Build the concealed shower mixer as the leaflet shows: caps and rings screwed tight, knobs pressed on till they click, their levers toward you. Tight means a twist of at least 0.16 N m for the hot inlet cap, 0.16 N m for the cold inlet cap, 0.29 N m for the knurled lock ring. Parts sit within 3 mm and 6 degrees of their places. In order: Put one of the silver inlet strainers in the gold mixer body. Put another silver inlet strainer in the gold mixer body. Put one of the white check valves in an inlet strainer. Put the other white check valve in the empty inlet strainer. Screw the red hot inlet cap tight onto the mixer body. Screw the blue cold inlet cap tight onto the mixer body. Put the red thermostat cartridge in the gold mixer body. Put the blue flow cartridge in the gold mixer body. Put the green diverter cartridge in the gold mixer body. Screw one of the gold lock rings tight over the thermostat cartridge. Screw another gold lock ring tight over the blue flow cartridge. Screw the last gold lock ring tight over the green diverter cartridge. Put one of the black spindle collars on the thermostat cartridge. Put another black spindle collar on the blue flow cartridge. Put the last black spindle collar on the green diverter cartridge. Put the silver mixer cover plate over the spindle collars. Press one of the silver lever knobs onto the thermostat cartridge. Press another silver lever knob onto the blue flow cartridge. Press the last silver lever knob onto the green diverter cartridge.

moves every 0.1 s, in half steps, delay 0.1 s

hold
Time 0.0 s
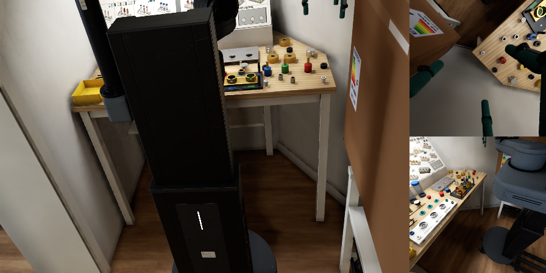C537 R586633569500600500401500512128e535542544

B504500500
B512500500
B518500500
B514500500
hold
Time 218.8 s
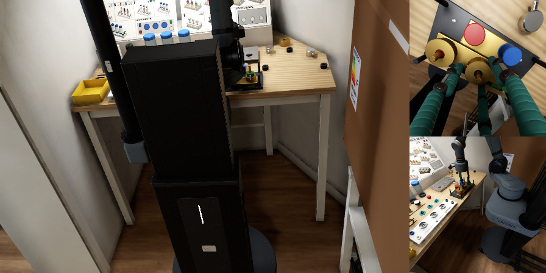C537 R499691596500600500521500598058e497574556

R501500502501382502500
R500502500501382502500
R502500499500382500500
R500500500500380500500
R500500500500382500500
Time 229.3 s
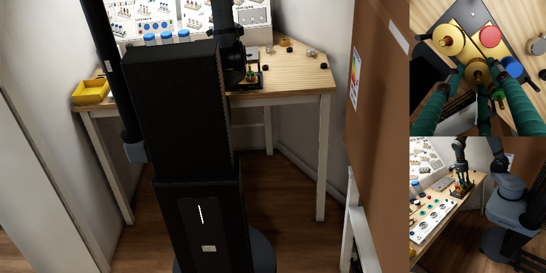C537 R499692596500600500527500596051e497574557

R500500500500618500500
R500500500500616500500
R500500500500610500500
R500500500500594500515e500500500
R500500500500556500508
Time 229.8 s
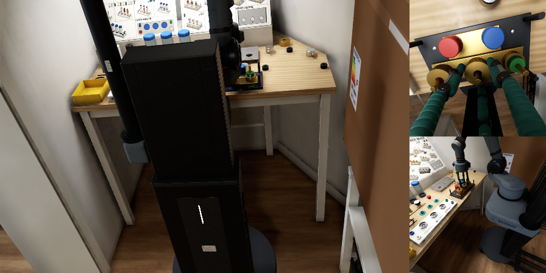C537 R499692596500600500597500523051e496573558

hold
hold
R498500501500494500500
R500500500500470500500
R502500499500442500500
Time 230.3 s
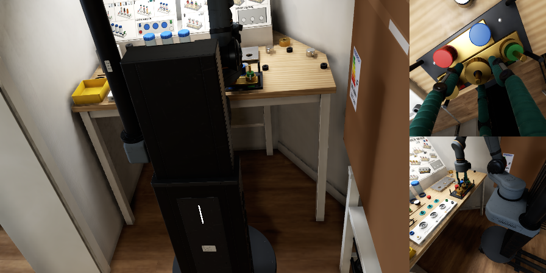C537 R499692596500600500599500517059e496574558

R502500499500412500500
R500500500500390500500
R500500500500382500500
R499500498501382502500
R499500498501382502500
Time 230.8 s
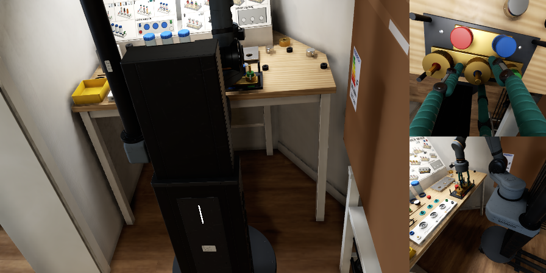C537 R499692596501600500551500586059e497574557

R500500500500380500500
R501500502500380500500
R501500502500382500500
R500500500500382500500
R499500498500382500500
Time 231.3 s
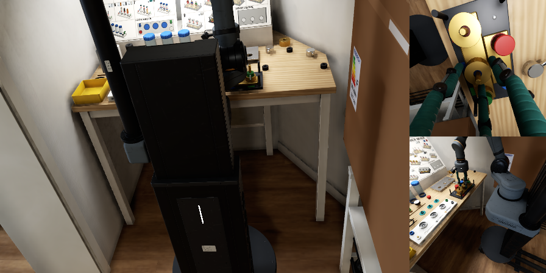C537 R499692596500600500444500583059e498575556

R500500500498382501500
R500500500498380501500
R500500500500380500500
R500500500500382500500
R500500500500382500500
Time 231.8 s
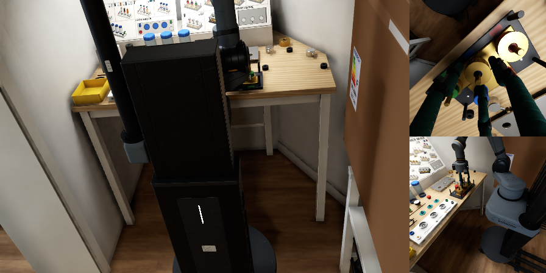C537 R499692596500600500401500486059e499575555

R500500500500382500500
R500500500500380500500
R500500500500380500500
R501500502500382500500
R501500502500382500500
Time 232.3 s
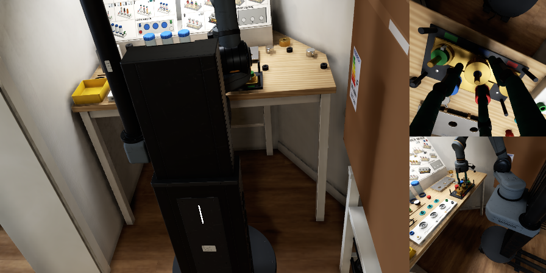C537 R499692596500600500470500405059e500576555

R500500500500382500500
R499500498500384500500e506506494
R499500498500402500500
R502500499500426500486
R501500502500458500500
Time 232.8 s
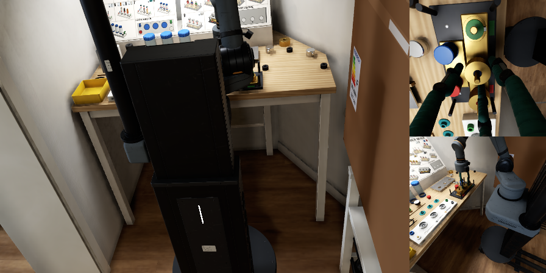C537 R499692596500600500565500424059e501577554

hold
hold
hold
R500500500500542500500
R500500500500584500494
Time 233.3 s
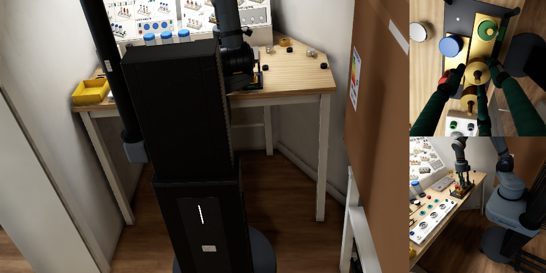C537 R499692596500600500571500429050e501577554

R500500500500606500500
R500500500500614500500
R500500500500618500500
R500500500500618500500
R500500500500618500500
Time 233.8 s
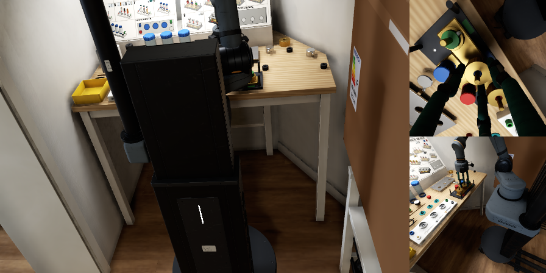C537 R499692596500600500476500403050e500576555

R500500500500618500500
R500500500500620500500
R500500500500620500500e500502500
R500500500500620500500
R500500500500620500500
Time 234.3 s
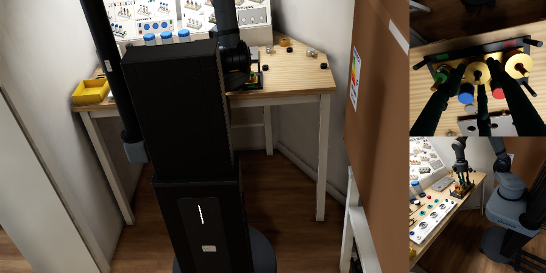C537 R499692596500600500402500480050e499576555

R500500500500618500500
R500500500500618500500
R500500500500620500500
R500500500500620500500
R500500500500618500500
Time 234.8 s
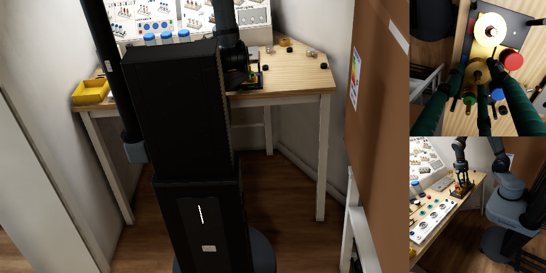C537 R499692596500600500439500580050e498575556

R499500498500618500500
R499500498500618500500e499500498
R500500500500620500500
R500500500500620500500
R500500500500618500500
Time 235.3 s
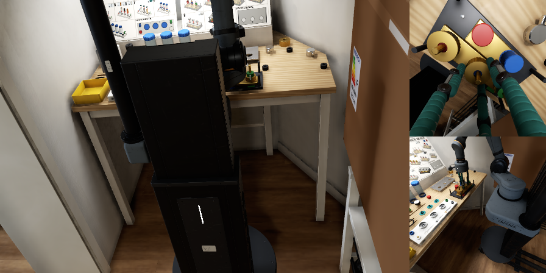C537 R499692596500600500545500589050e497574557

R500500500500610500500
R500500500500594500500
R500500500500558500500
R500500500500526500500
hold
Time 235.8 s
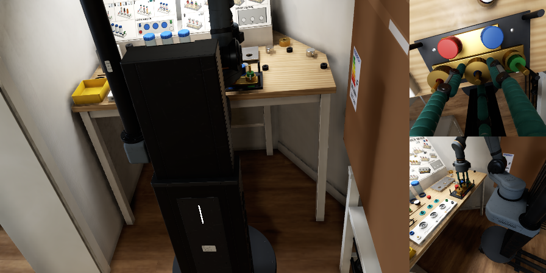C537 R499692596500600500593500536050e496574558

hold
R500500500500512500514
R500500500500512500512
hold
hold
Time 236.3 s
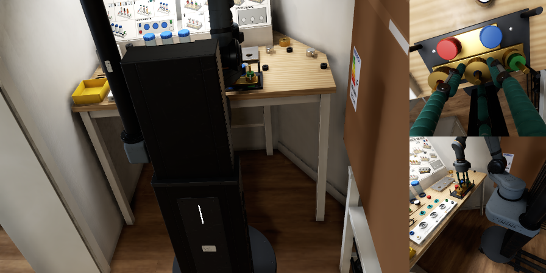C537 R499692596500600500595500532062e496574558

R500498500
R502490499
R502476499
R504458502
R504444507502498499506
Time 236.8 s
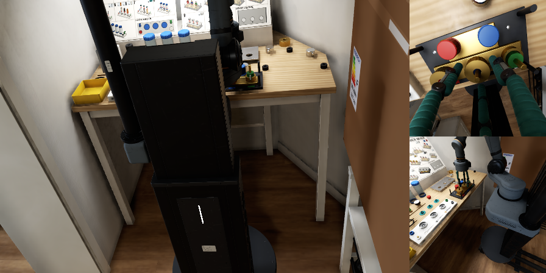C537 R499688596500600500595500531062e496572554

R519448521503492498500
R535460539505488497500
R554480560506484494500
R566494574509480492500
R572500579511476491500
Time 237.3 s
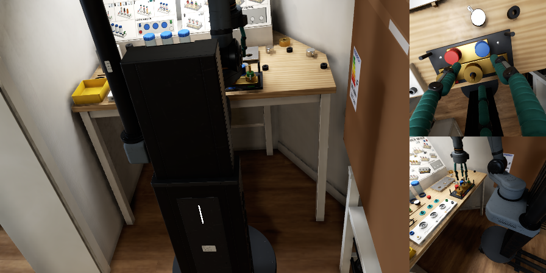C537 R508678606503600505591495540068e499573555

R573500581512476489500
R574498583514476488500
R574498586514476488500
R575500584513478487500
R575500584513478487500e537538541
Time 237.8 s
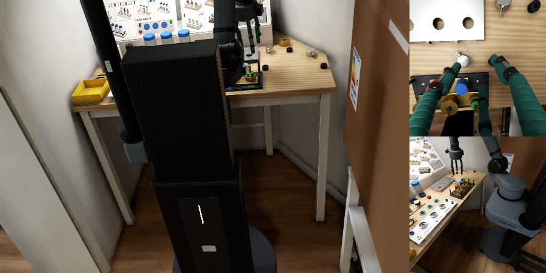C537 R527677629509598516580483558068e506580567

R575500584513476487500
R576502582512476485500
R573502581512478485500
R570500581512478485500
R573500581512478485500
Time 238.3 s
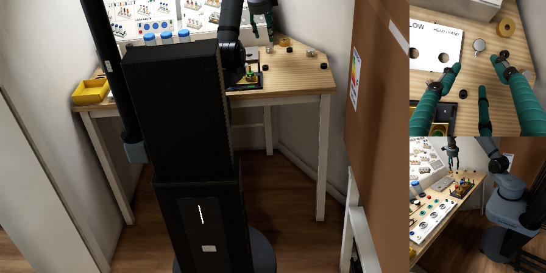C537 R547678651516595527563469571068e515593579

R572502579511478483500
R565512572509480484500
R554524560508484487500
R534540537506492491500
R517550518504496495500
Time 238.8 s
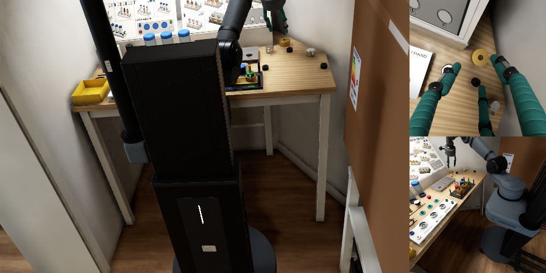C537 R563681669521591536546458578068e522610590

R507542507
R504530502
R501516502
R498504501502500499500
hold
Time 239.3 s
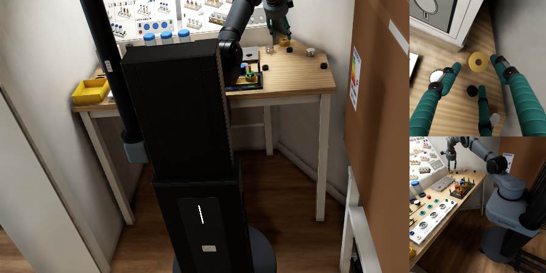C537 R564690670522590537545457578068e523612590

hold
R502508503
R506518508
R507528514
R508536519
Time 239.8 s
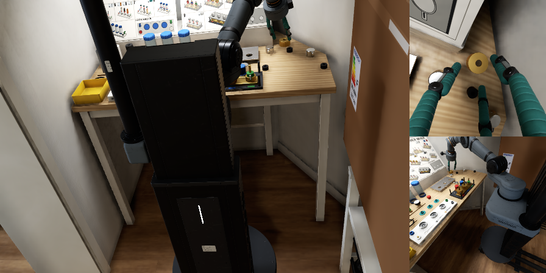C537 R565692671522590538545456578068e523616592

R508538519
R509532513
R507520510
R504510507
hold
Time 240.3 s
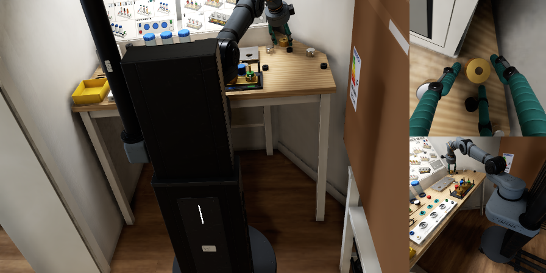C537 R566700675522590538545457578068e523626595

hold
R500500500500500500477
hold
hold
hold
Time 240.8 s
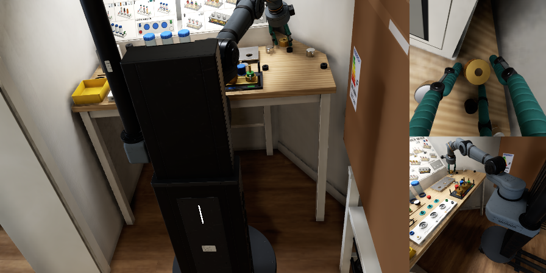C537 R567700675522590538545456578057e523627595

hold
hold
hold
hold
R501500502500500500523
hold
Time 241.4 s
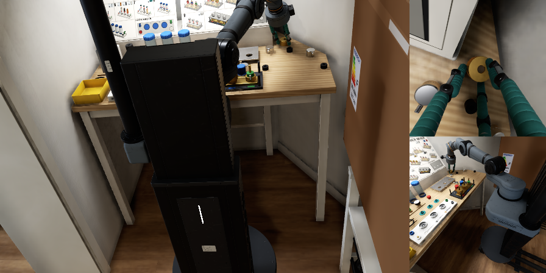C537 R567700675522590538545456578046e523627595

R500502500
hold
hold
hold
R499498498
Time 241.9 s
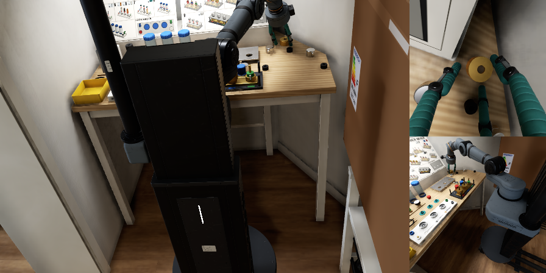C537 R567700675522590538545456578068e523627596

R497492495
R493480490
R493468486
R491460482
R488458482
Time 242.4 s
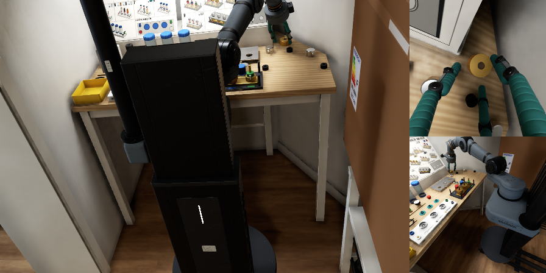C537 R565694672522590538545456578068e523617592

R490464485
R493476490
R497488495
hold
hold
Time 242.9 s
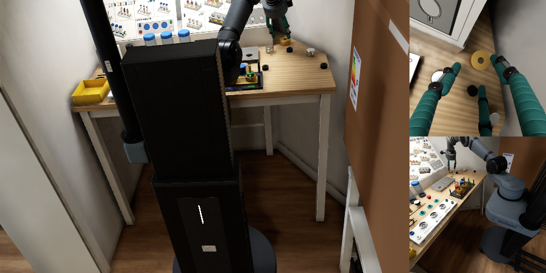C537 R564688670522590538545456578068e522611590

R502508503502500499500
R506518508503500498500e506514498
R510534515504500499500
R516542521504500499500
R512544521503500498500
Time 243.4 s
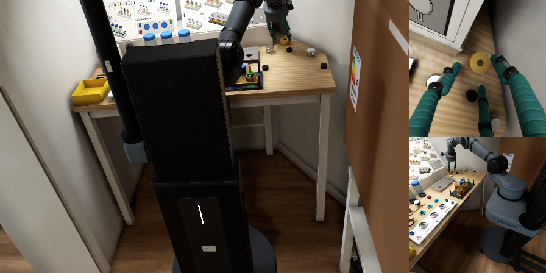C537 R566695673523589540544454577068e524617592

R507536517
R505522511
R506512506
hold
R501502502
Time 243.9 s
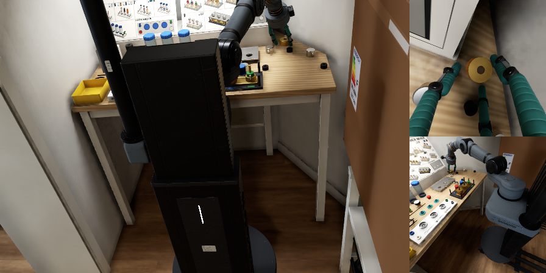C537 R567701676523588541544453577068e524624594

R500500500500500500477
hold
R501500502
hold
hold
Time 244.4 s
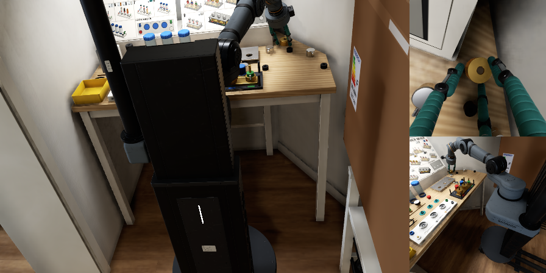C537 R567701676523588541544453577048e524624594

hold
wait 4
R500502500500500500522
hold
hold
hold
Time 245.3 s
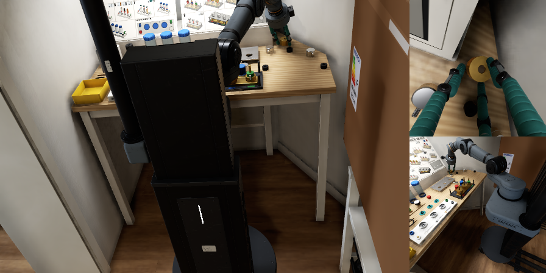C537 R567701676523588541544453577058e524624594

hold
hold
R501496497
R498490494
R495480489
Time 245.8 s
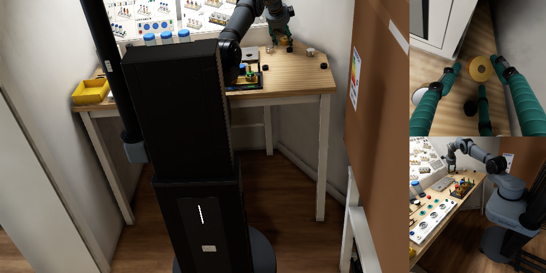C537 R567700675523588541544453577067e524623594

R493468486
R491460482
R490458481
R491464482
R491476489
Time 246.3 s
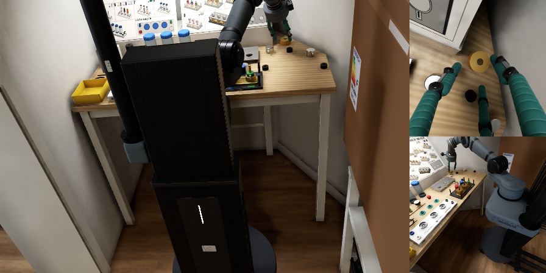C537 R565690671524588541544453576067e523611589

R496488493
hold
hold
hold
R501508504
R504518509
